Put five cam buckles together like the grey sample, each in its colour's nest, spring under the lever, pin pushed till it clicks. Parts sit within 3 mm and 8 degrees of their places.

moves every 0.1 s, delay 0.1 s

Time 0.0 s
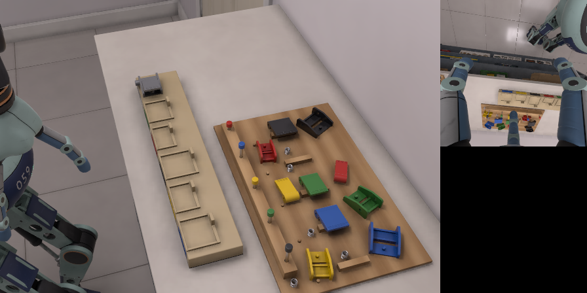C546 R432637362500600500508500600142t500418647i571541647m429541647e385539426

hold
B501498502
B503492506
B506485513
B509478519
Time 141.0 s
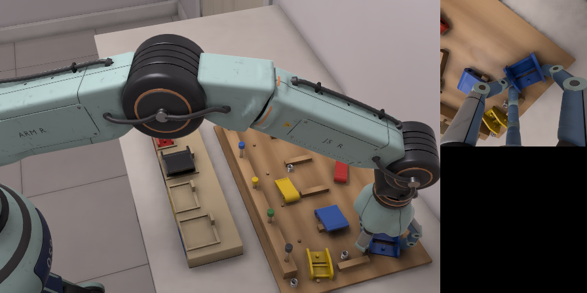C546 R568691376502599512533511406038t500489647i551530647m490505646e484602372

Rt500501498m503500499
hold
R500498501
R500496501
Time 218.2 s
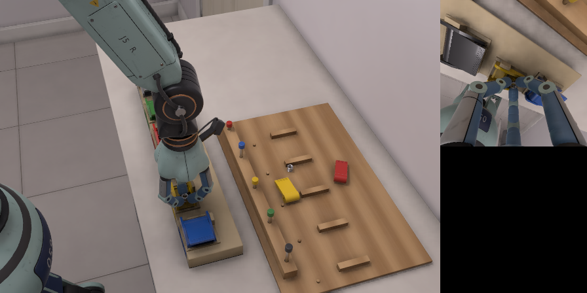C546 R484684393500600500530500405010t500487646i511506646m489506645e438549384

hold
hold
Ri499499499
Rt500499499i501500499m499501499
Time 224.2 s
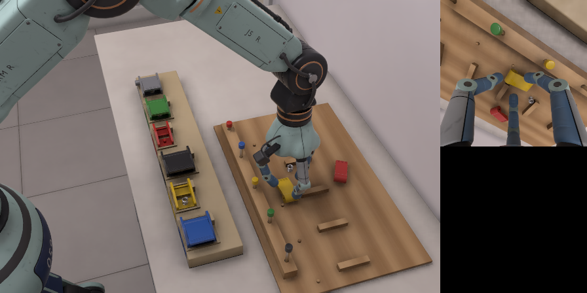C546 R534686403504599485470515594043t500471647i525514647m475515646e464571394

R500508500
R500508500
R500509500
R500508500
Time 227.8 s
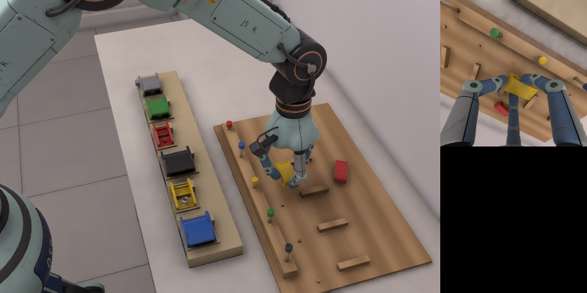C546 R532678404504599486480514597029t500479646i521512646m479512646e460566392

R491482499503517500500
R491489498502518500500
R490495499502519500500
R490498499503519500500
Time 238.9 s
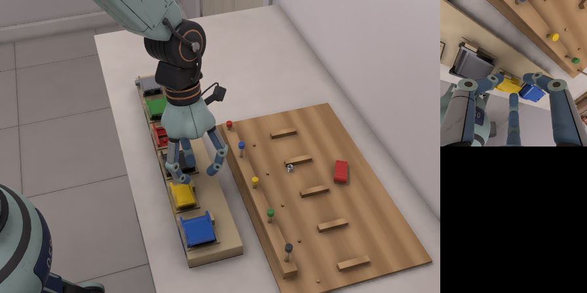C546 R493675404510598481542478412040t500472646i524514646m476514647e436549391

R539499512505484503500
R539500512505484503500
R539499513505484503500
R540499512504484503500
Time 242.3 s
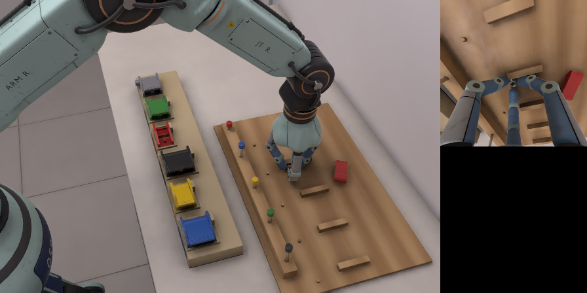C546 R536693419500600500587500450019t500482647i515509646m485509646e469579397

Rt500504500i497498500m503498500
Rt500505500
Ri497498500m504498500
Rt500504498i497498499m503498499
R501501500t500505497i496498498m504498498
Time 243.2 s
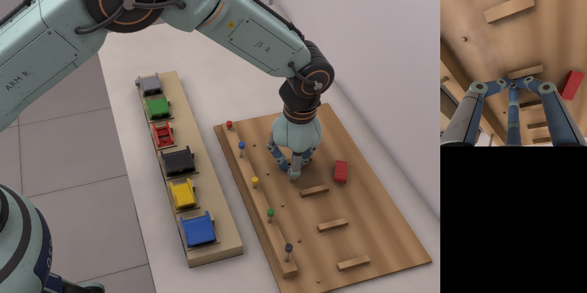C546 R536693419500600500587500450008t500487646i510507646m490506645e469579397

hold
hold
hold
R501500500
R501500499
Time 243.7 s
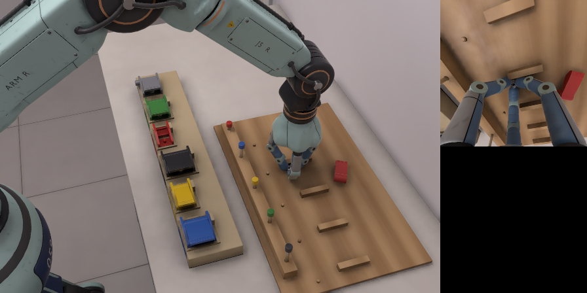C546 R536693419500600500587500450008t500487646i510507646m490506645e469579397

R500499498
R500499498
hold
R499500499
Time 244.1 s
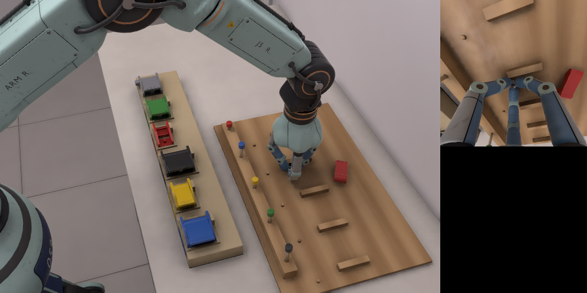C546 R537693418500600500587500450008t500487646i510507646m490506645e469579397

R499500499
R500499499i498497499
hold
hold
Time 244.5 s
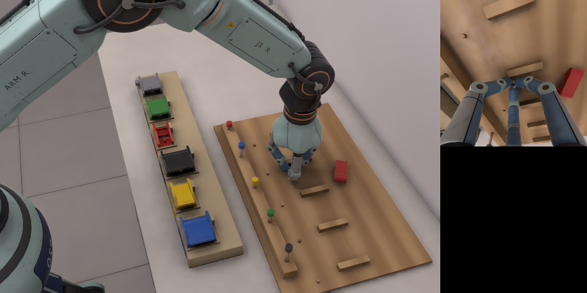C546 R536692417500600500587500450008t500487646i510506646m490506645e469578397

hold
R500499500
R499498500
R500495500
R500493500
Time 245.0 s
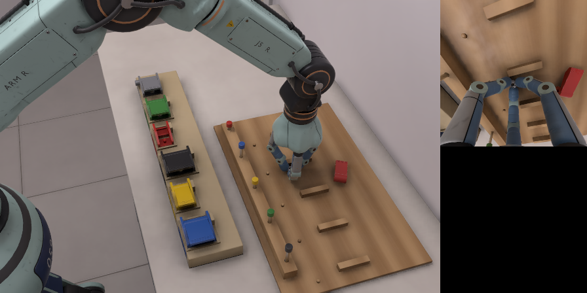C546 R536692417500600500587500450008t500487646i510506646m490506645e469578396

R499490500500501500500
R497487500
R493483502500502501500
R489477503500504500500
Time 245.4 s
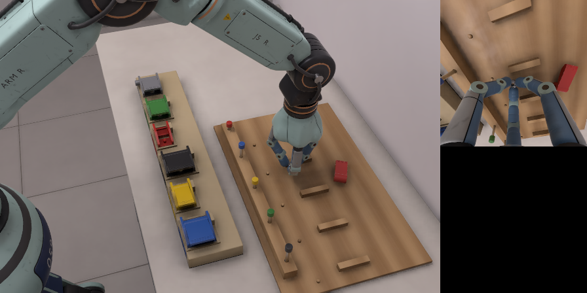C546 R535687418500600500586500449008t500487646i510506646m490506645e466574396

R483473504500506500500
R478472505500507500500
R473478507500508501500
R469486509499510501500
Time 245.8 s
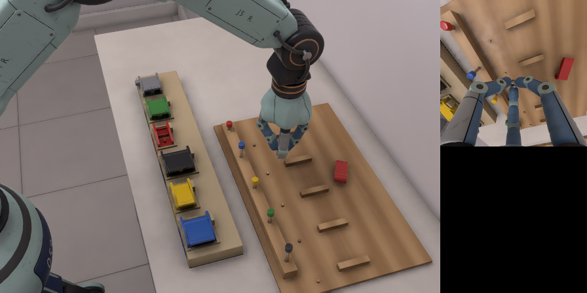C546 R527676420501600501581500441008t500487646i510506646m490506645e457564395

R465493510499512501500
R463497509500512500500
R461498509500513500500
R461499510500513501500
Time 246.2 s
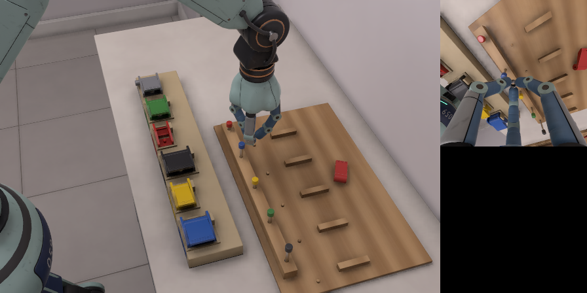C546 R512673424501600500569499428008t500487646i510506646m490506645e447556395

R463501510500513501500
R462502510500513501500
R463501509500513501500i497497498
R463501509500513501500
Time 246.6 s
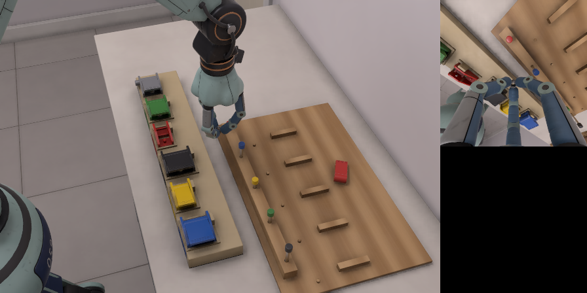C546 R495673428500600500554500416008t500487646i510506646m490506645e438551395

R463503509500512500500
R464506509501512500500
R467511508501511501500
R473514507500509501500
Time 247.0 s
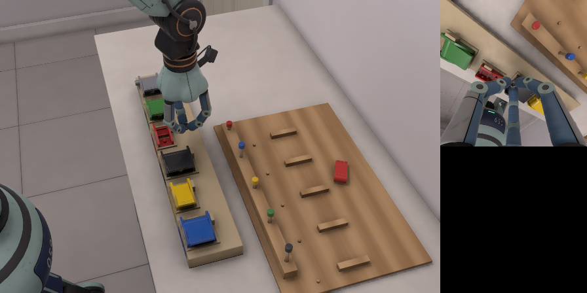C546 R479675431500600500537500407008t500487646i510506646m490506645e432548396

R482515505500506501500
R489513503500504501500
R494509501
R497505500
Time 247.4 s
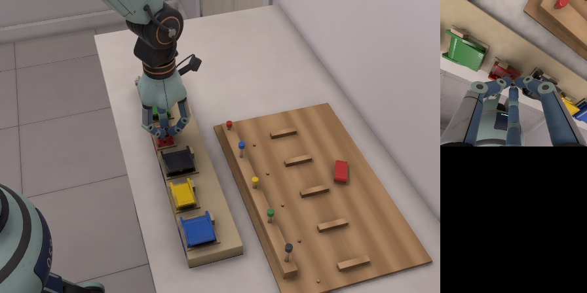C546 R472681433500600500529500404008t500487646i510506646m490506645e433549398

hold
hold
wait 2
R500501500
R500502500
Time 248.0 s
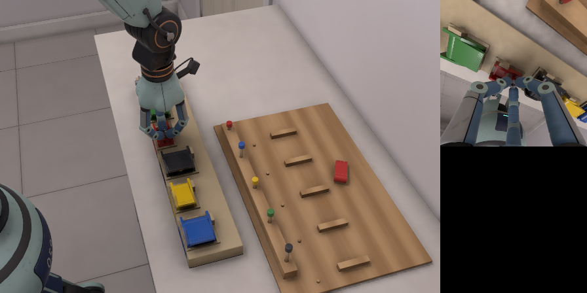C546 R472682433499600500529500404008t500487646i510506646m490506645e433550398

R499502500
R499502500
R500502500
R500502500
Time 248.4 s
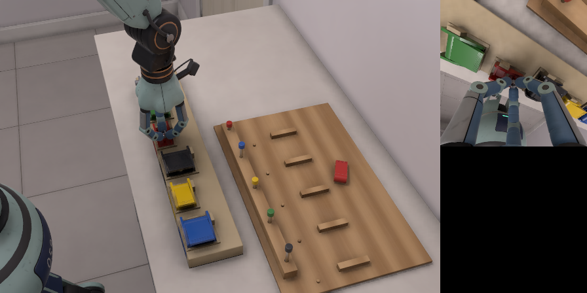C546 R471683433499600500529500404008t500487646i510506646m490506645e434550399

R500502500
hold
hold
hold
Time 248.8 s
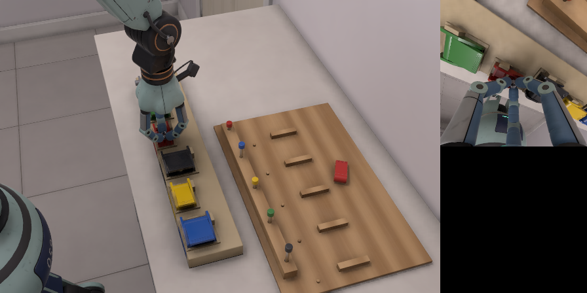C546 R471683433499600500529500404008t500487646i510506646m490506645e434550399

Rt500501500i499499499m500499500
Rt500499500i499500500m501500500
Rt500498500i502501500m498501500
Rt500498500i503501500m498502500
Ri502501500
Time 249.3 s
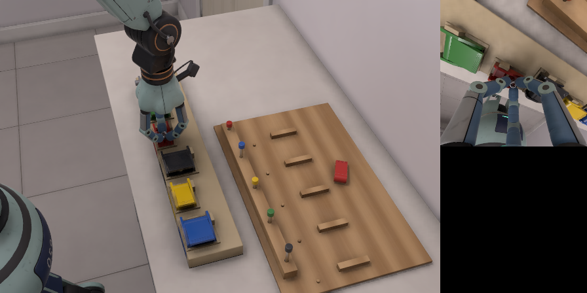C546 R471683433499600500529500404011t500485647i511507646m489506645e434550399

Rt500499500i502501500
Rt500499500m498501501
Rt500499500i502501501m498501501
Rm498501501
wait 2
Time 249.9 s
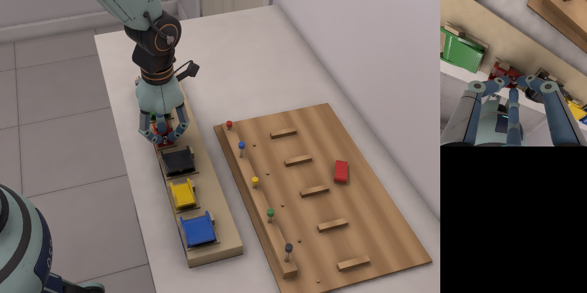C546 R471683433499600500529500404017t500483647i514508647m486508646e434550399

R500498500t500490500i509505500m491505500
R500495500
R503489499500497500500
R507484498500494500500
R515482496501488500500
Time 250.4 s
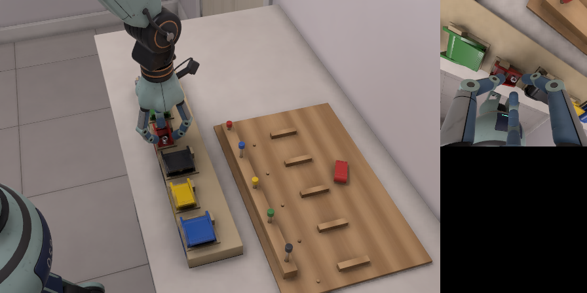C546 R472680433499600500532500405036t500474647i522513647m478513646e432549397

R523482495501481500500
R529486494501476501500
R534491494501472501500
R535496493501471501500
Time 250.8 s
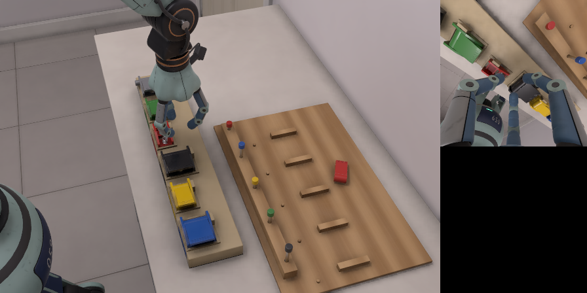C546 R483673431498600501559502419037t500473647i523513647m477513646e434549395

R533498492501472501500
R533499492501472501500
R533500492501471501500
R534500493500471501500
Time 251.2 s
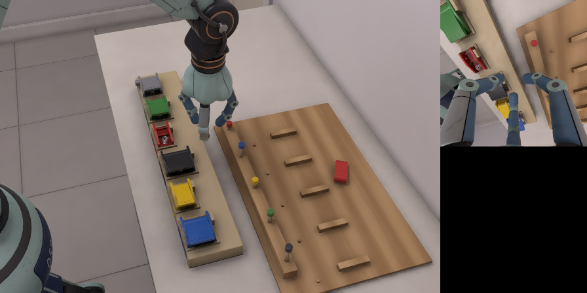C546 R497672428496600502587505451037t500473647i523513647m477513646e443554395

R535500493500471500500
R534500494500471500500
R533501493500472501500
R534500492500472501500
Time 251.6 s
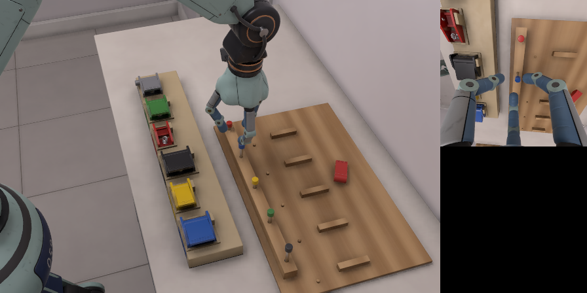C546 R512672425493600500600506493037t500473647i523513647m477513646e452561396

R535499492500471501500
R534500492500471501500
R534501493499471501500
R535500494499471501500
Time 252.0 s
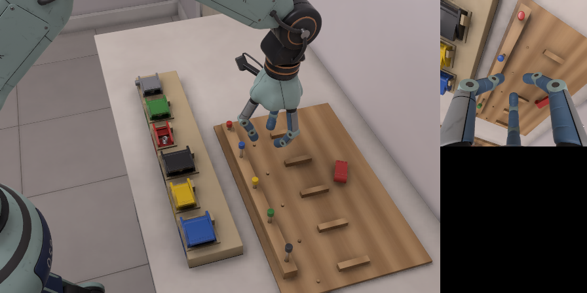C546 R527672421492600497593509535037t500473647i523513647m477513646e462570397

R534499494499472501500
R533501493499472501500
R533503493499471501500
R534510493499471500500
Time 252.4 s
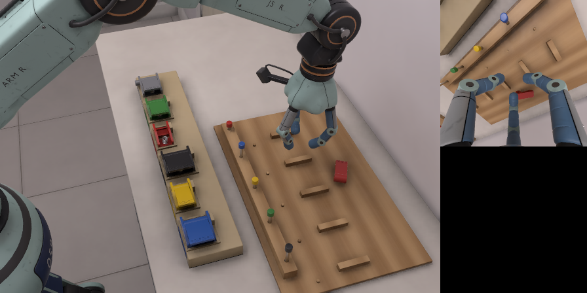C546 R542672418492599492569512571037t500473647i523513647m477513646e471581398

R533517493499472500500
R530524493498474500500
R525527494498477500500
R518523497499483500500
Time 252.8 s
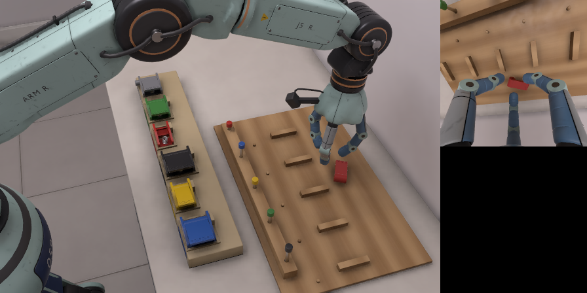C546 R556680415495599487535514592037t500473647i523513647m477513646e479598399

R511515499500490499500
R505507500500495499500
R502502500
hold
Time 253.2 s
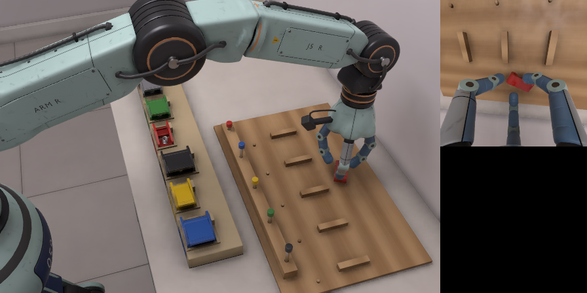C546 R560685415497599486522514596037t500473647i523513647m477513646e481603399

hold
hold
R501501500
R502504501
R503506501
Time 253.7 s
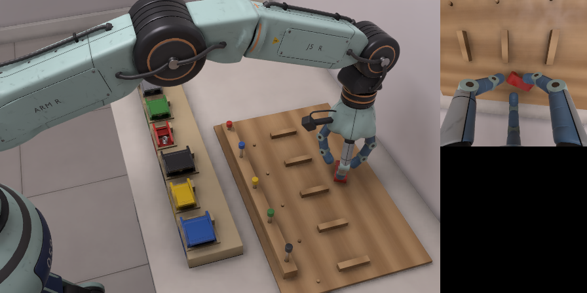C546 R560686415497599486522514596037t500473647i523513647m477513646e481604400

R503507501
R502508500
R501508500500501500500
R502507500
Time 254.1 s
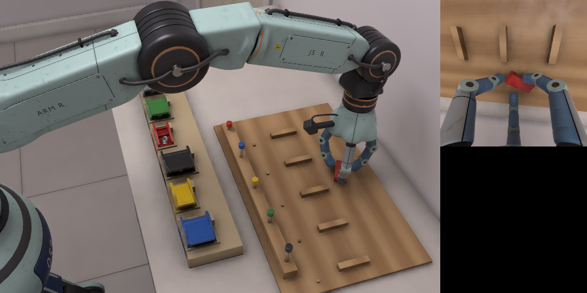C546 R561689415497599486523515596037t500473647i523513647m477513646e482607400

R501507500
R500506499
R500504500
R500502500
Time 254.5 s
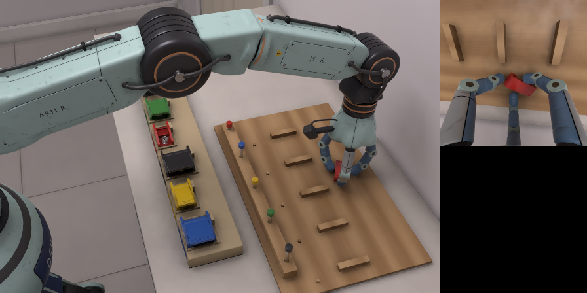C546 R562692415497599486523514596037t500473647i523513647m477513646e483609400

hold
hold
hold
R499500500
hold
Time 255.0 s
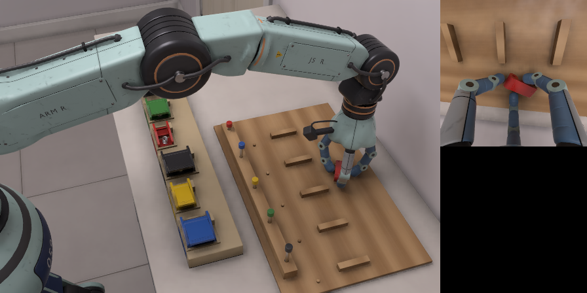C546 R562692415497599486523514596037t500473647i523513647m477513646e483609400

R498500500499499500500
hold
hold
hold
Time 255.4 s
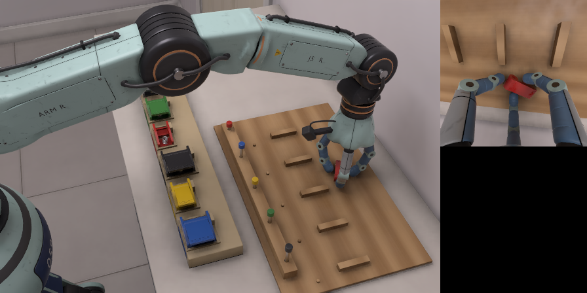C546 R561692415497599485522515596037t500473647i523513647m477513646e482608400

Rt500505500i495497500m504498500
hold
Rt500505500m504498500
Rt500505500i495497500m504497500
Rt500501500i499500500
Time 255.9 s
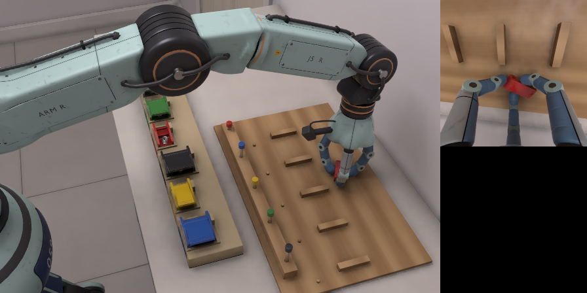C546 R561692415497599485523515596027t500479647i519511647m481511647e482608400

Rt500503499i496497498m503498499
Rt500505497i493496496m506497497
hold
hold
hold
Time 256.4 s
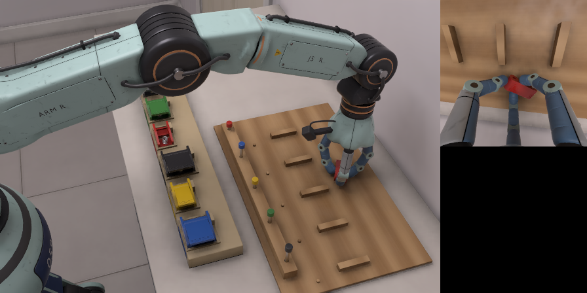C546 R561692415497599485523515596025t500480646i518510646m481510646e483608400

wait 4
R500499500
R500497500
R500493500
R500489501
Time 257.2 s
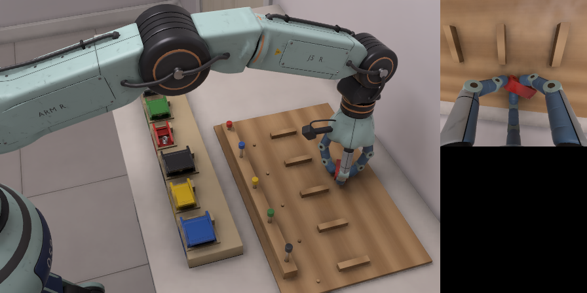C546 R561691415497599485522515596025t500480646i518510646m481511646e482607400

R500487501
R499487500500501500500i494498498m507498497
R498486500500503500500
R495484501501505500500
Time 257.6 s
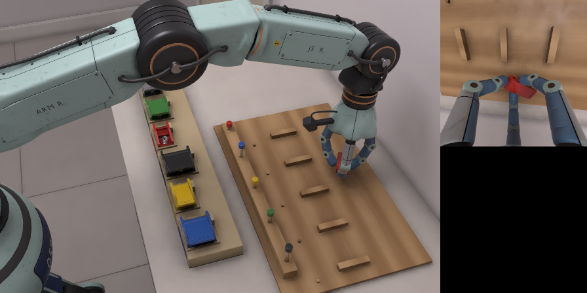C546 R560684415497599485525515596025t500480646i518510647m482511646e481604400

R489481503502508499500
R484478504502512499500
R480477505502516499500
R479478506503518499500
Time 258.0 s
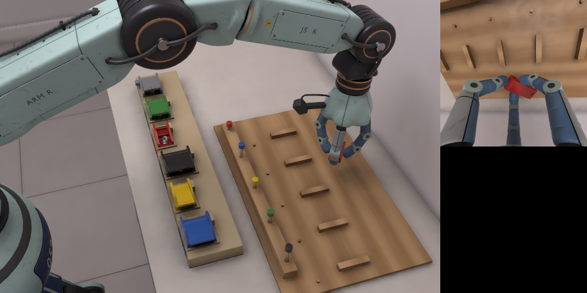C546 R554676417496599489541512590025t500480646i518510647m482511646e476591399

R478482506503518499500
R478489506502518499500
R478495506502518499500
R478498506502518498500t500503499i493498497m506497497
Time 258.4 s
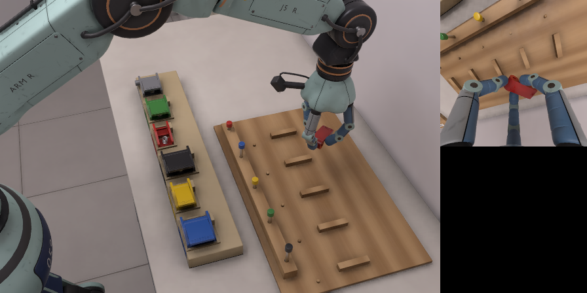C546 R545671419496600493565507576025t500480646i518510647m482511646e469579398

R478499506502518498500
R477499507502518498500
R477499507502518498500
R478500506502518498500
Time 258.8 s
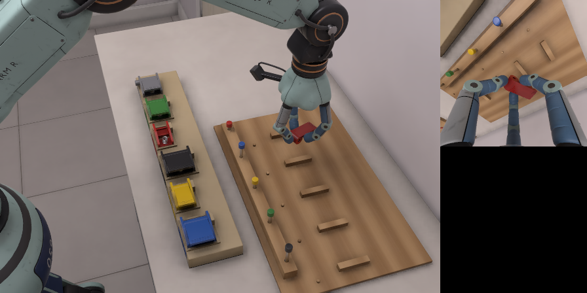C546 R535671422499600497583503556025t500480646i518510646m482511646e462570397

R478500505502518498500
R478500505502518498500
R478499506501518497500
R478499507500518497500
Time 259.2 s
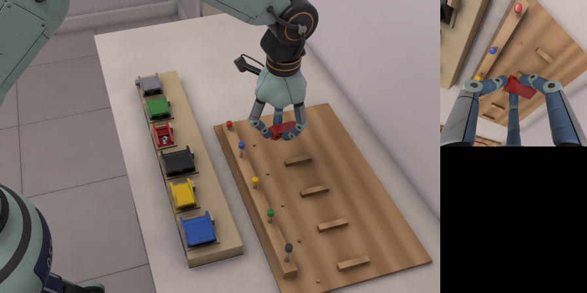C546 R525671425502600499595498531025t500480646i518510646m482511646e455563397

R478499507500518498500
R477500507500518498500
R478500506500518497500
R478501506500518497500
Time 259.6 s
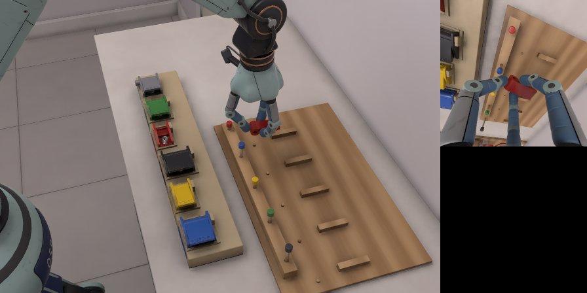C546 R516671428506600498600494504025t500480646i518510646m482511646e448558397

R478500506500518497500
R477500507500518497500
R477500507500518498500
R478499506500518498500
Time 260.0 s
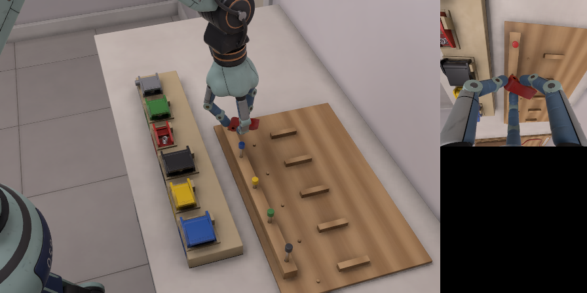C546 R506671430510599496597489477025t500480646i518510646m482511646e442554398

R478500506499518498500
R477500506498519498500t500502499m508498497
R478500507498518498500
R478500508498518498500
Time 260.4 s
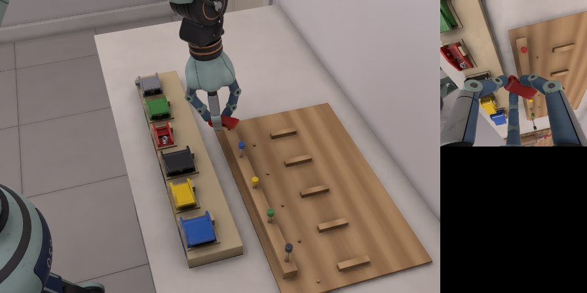C546 R496671433512599491586485452025t500480646i518510646m482511646e437551399

R478500507498518498500
R478499507498519497500m507497497
R478499507498519497500
R478500507498518498500
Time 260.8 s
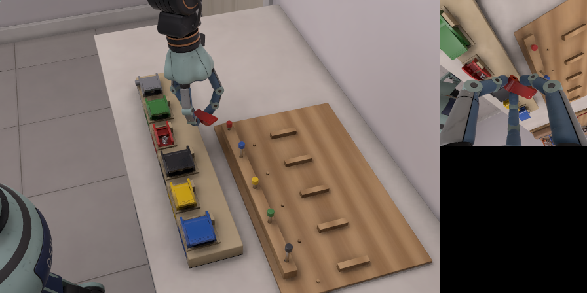C546 R487670436513598484569480431025t500480646i518510646m482511646e433550401

R478503507498518499500
R478505506498518499500t500502500
R478507506498519499500t500503499i494497497m505498498
R479509506497518499500
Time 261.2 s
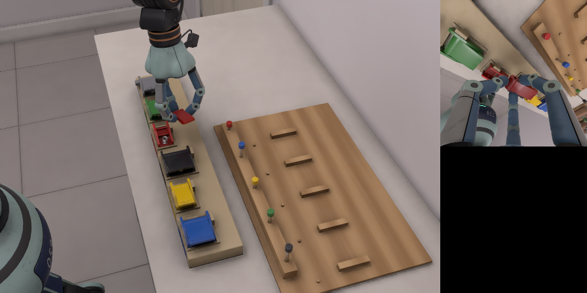C546 R476673438509597477544475414023t500482645i518509646m481509646e431551404

R482511505497515499500i494498498
R485512505498512499500
R490511503499508500500
R495510501500504500500m506499498
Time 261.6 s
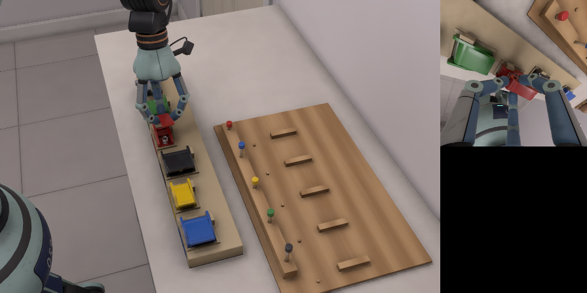C546 R470677440507596473531472409023t500482645i518509646m481509646e432553409

R499508500500502500500
R500505500t500501500
R501502500i493499498
hold
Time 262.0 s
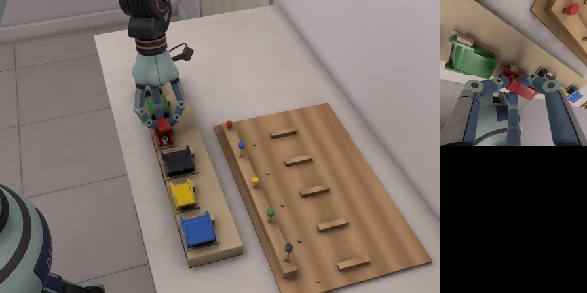C546 R470680440506596473529472408023t500482645i518509646m482510646e433554410

hold
hold
R499500500502500499500i494499498m505499499
R498500500503500499500m505500499
